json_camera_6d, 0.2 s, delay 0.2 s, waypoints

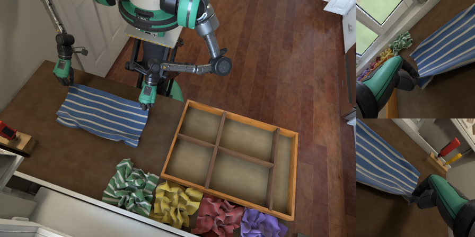R -558 -187 1133, -7 47 88, -29 83 -47, 0, tips 13 42 122, 17 54 125, 3 51 124, -12 48 122, -28 50 109. L -166 -64 1096, -7 47 88, 30 -83 47, 0, tips 14 -41 123, 18 -53 125, 6 -50 124, -11 -43 56, -22 -42 51. Base. Camera 1764, 7 -47 -88
{"right": {"position": [-0.558, -0.187, 1.133], "rotation": [0.953, 0.292, -0.081, -0.295, 0.832, -0.471], "gripper": 0.000, "thumb": [0.013, 0.042, 0.122], "index": [0.017, 0.054, 0.125], "middle": [0.003, 0.051, 0.124], "ring": [-0.012, 0.048, 0.122], "little": [-0.028, 0.050, 0.109]}, "left": {"position": [-0.166, -0.064, 1.096], "rotation": [-0.952, -0.294, 0.085, 0.299, -0.832, 0.468], "gripper": 0.000, "thumb": [0.014, -0.041, 0.123], "index": [0.018, -0.053, 0.125], "middle": [0.006, -0.050, 0.124], "ring": [-0.011, -0.043, 0.056], "little": [-0.022, -0.042, 0.051]}, "base": [0.000, 0.000, 0.000]}

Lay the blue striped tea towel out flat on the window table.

{"right": {"position": [-0.546, -0.205, 1.195], "rotation": [0.953, 0.293, -0.081, -0.295, 0.832, -0.469], "gripper": 0.001, "thumb": [0.019, 0.069, 0.109], "index": [0.020, 0.036, 0.117], "middle": [0.004, 0.045, 0.121], "ring": [-0.012, 0.048, 0.122], "little": [-0.028, 0.050, 0.109]}, "left": {"position": [-0.154, -0.083, 1.159], "rotation": [-0.952, -0.293, 0.085, 0.298, -0.833, 0.466], "gripper": 0.000, "thumb": [0.019, -0.066, 0.110], "index": [0.020, -0.037, 0.118], "middle": [0.005, -0.038, 0.117], "ring": [-0.011, -0.043, 0.056], "little": [-0.021, -0.042, 0.051]}, "base": [0.000, 0.000, 0.000]}
